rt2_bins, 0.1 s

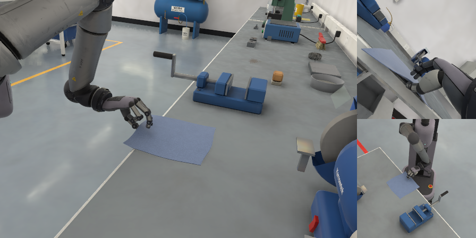R 421 -60 822, 47 -46 -75, 54 -53 66, 17, tips 13 22 105, 20 53 106, 5 52 105, -9 34 56. Camera 161 -702 1197, 44 78 -45, 89 -45 8

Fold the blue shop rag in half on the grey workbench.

0 127 129 127 128 128 128 230 128 129 128 128 127 128 128 127 128 128 128 128
